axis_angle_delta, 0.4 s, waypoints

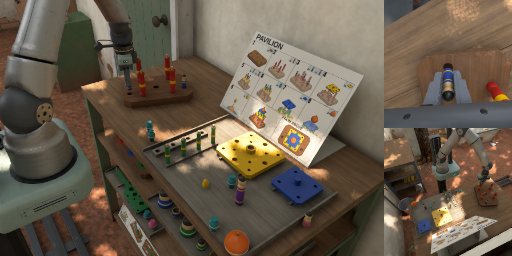R 420 310 944, 0 0 -100, 36 93 0, 16. Base. Camera -2 -743 1533, 46 67 -59, 83 -56 0

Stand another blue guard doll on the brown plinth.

position: -0.1 0.1 -1.4; rotation: 0.29 -0.84 0.46 0.1; gripper: 1.2
base: 0.0 0.0 0.0
